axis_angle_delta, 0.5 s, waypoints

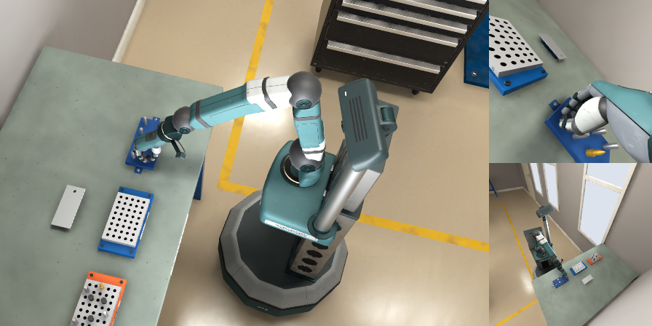R 529 175 904, 1 0 -100, 95 32 1, 7, tips 15 35 125, 24 57 125, 6 58 126. Base. Camera 111 931 2451, 7 -48 -87, -94 -33 10

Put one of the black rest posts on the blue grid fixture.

position: -0.8 7.4 2.8; rotation: -0.01 -0.01 1.00 7.8; gripper: 0.0; thumb: 0.0 0.6 -0.2; index: -0.1 -0.3 -0.1; middle: 0.0 -0.3 -0.1
